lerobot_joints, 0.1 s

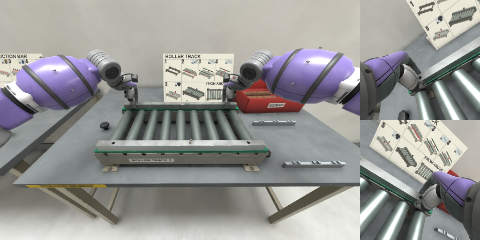R joints 129 42 -94 80 70 -62 43, 686 -212 910, 0 0 -100, 100 1 0, 8, tips 16 31 124, 15 62 125, 7 45 63, -10 43 55. L joints 119 41 -76 81 61 -70 41, 684 210 911, 0 0 -100, -100 -1 0, 8, tips 15 -30 124, 15 -61 126, 7 -45 62, -10 -43 56. Torso joints 313. Base. Head 0 39. Camera 202 0 1205, 78 0 -63, 0 -100 0
{"right_j1.pos": 129.5, "right_j2.pos": 42.1, "right_j3.pos": -94.2, "right_j4.pos": 79.9, "right_j5.pos": 69.7, "right_j6.pos": -61.6, "right_j7.pos": 43.4, "right_grip.pos": 8, "right_thumb_x.pos": 15.6, "right_thumb_y.pos": 30.8, "right_thumb_z.pos": 123.9, "right_index_x.pos": 15.3, "right_index_y.pos": 61.9, "right_index_z.pos": 125.5, "right_middle_x.pos": 6.7, "right_middle_y.pos": 45.5, "right_middle_z.pos": 62.6, "right_ring_x.pos": -9.8, "right_ring_y.pos": 43.5, "right_ring_z.pos": 55.5, "left_j1.pos": 118.6, "left_j2.pos": 41.4, "left_j3.pos": -76.4, "left_j4.pos": 80.6, "left_j5.pos": 61.0, "left_j6.pos": -70.3, "left_j7.pos": 41.0, "left_grip.pos": 8, "left_thumb_x.pos": 15.4, "left_thumb_y.pos": -30.0, "left_thumb_z.pos": 123.9, "left_index_x.pos": 15.4, "left_index_y.pos": -61.0, "left_index_z.pos": 125.5, "left_middle_x.pos": 6.9, "left_middle_y.pos": -45.2, "left_middle_z.pos": 62.2, "left_ring_x.pos": -10.1, "left_ring_y.pos": -43.3, "left_ring_z.pos": 56.0, "t1.pos": 313.2, "forward.pos": 0.0, "left.pos": 0.0, "turn_left.pos": 0.0, "pan.pos": 0.0, "tilt.pos": 38.9}

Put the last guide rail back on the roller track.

{"right_j1.pos": 129.5, "right_j2.pos": 42.1, "right_j3.pos": -94.2, "right_j4.pos": 79.9, "right_j5.pos": 69.7, "right_j6.pos": -61.6, "right_j7.pos": 43.5, "right_grip.pos": 9, "right_thumb_x.pos": 15.6, "right_thumb_y.pos": 29.2, "right_thumb_z.pos": 124.0, "right_index_x.pos": 15.3, "right_index_y.pos": 62.9, "right_index_z.pos": 125.4, "right_middle_x.pos": 6.7, "right_middle_y.pos": 45.5, "right_middle_z.pos": 62.5, "right_ring_x.pos": -9.8, "right_ring_y.pos": 43.5, "right_ring_z.pos": 55.4, "left_j1.pos": 118.6, "left_j2.pos": 41.4, "left_j3.pos": -76.4, "left_j4.pos": 80.6, "left_j5.pos": 61.0, "left_j6.pos": -70.4, "left_j7.pos": 41.0, "left_grip.pos": 9, "left_thumb_x.pos": 15.4, "left_thumb_y.pos": -28.9, "left_thumb_z.pos": 123.9, "left_index_x.pos": 15.4, "left_index_y.pos": -62.5, "left_index_z.pos": 125.5, "left_middle_x.pos": 6.9, "left_middle_y.pos": -45.2, "left_middle_z.pos": 62.1, "left_ring_x.pos": -10.1, "left_ring_y.pos": -43.3, "left_ring_z.pos": 56.0, "t1.pos": 313.3, "forward.pos": 0.1, "left.pos": -0.1, "turn_left.pos": 0.0, "pan.pos": 0.0, "tilt.pos": 38.9}
